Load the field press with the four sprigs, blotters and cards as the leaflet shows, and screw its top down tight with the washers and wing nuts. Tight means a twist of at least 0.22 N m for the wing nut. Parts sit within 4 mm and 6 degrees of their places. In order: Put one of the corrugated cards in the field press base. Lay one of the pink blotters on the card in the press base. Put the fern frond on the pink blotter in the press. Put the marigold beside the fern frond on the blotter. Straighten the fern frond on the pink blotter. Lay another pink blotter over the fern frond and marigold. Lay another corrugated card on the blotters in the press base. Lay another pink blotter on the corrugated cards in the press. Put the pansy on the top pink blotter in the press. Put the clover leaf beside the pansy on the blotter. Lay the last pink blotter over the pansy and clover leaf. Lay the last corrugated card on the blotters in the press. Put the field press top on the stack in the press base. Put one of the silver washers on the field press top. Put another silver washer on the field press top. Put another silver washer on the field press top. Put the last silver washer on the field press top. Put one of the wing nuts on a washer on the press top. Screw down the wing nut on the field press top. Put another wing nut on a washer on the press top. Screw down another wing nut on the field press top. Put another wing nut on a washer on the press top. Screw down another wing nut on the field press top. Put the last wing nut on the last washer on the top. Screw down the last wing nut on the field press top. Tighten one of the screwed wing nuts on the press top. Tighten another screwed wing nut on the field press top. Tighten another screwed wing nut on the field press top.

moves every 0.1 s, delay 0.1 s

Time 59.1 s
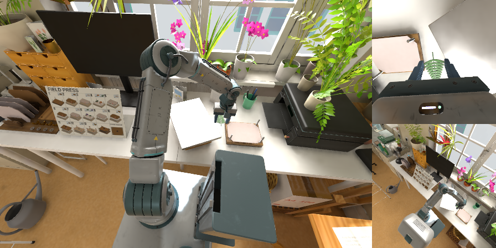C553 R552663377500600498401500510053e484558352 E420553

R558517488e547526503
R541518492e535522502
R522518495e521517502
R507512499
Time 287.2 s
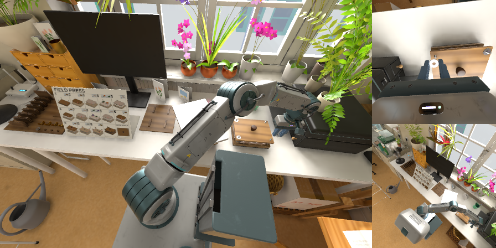C553 R619661354501600498401501511023e538576333 E420553

R498521503500499500500
R500517501
R500510500
hold
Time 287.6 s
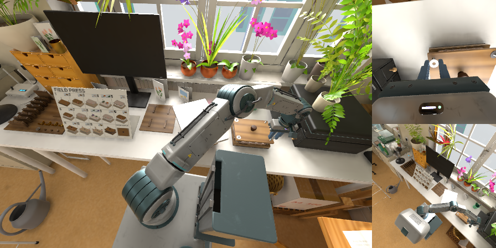C553 R618670355501600498401501510023e539580334 E420553

hold
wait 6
R500501501
R500504501
R500507500
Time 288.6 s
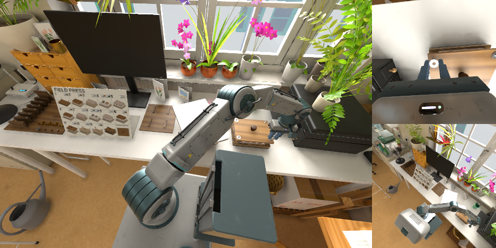C553 R618670355501600498401501510023e539580335 E420553

R500508500
R499508500
R499508500
R499510500
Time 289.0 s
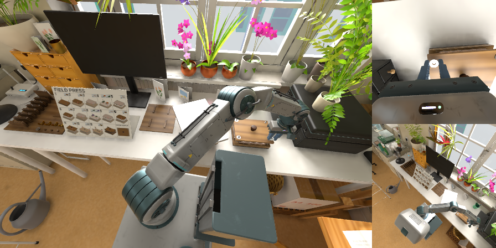C553 R618672355501600498401501510023e540582335 E420553

hold
R500501501
hold
hold
